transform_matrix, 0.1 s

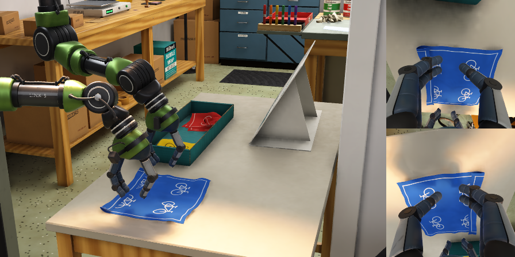R 481 -97 56, -1 1 -100, -100 1 1, 33, tips 0 -26 145, 12 24 147, -12 24 146. L 480 90 59, -1 0 -100, 100 0 -1, 32, tips 0 25 146, 12 -24 147, -12 -24 146. Base. Camera 1007 -1136 621, -32 89 -34, 94 33 -1
right matrix: -0.006 -1.000 -0.012 0.481 -1.000 0.006 0.005 -0.097 -0.005 0.012 -1.000 0.056; gripper: 0.033; thumb: 0.000 -0.026 0.145; index: 0.012 0.024 0.147; middle: -0.012 0.024 0.146
left matrix: 0.003 1.000 -0.012 0.480 1.000 -0.003 -0.001 0.090 -0.001 -0.012 -1.000 0.059; gripper: 0.032; thumb: 0.000 0.025 0.146; index: 0.012 -0.024 0.147; middle: -0.012 -0.024 0.146
base: 0.000 0.000 0.000

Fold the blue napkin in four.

right matrix: -0.006 -1.000 -0.013 0.481 -1.000 0.006 0.005 -0.097 -0.005 0.013 -1.000 0.055; index: 0.012 0.024 0.146; middle: -0.012 0.025 0.146
left matrix: 0.003 1.000 -0.013 0.480 1.000 -0.003 -0.001 0.090 -0.001 -0.013 -1.000 0.058; thumb: 0.000 0.026 0.146; middle: -0.012 -0.025 0.146
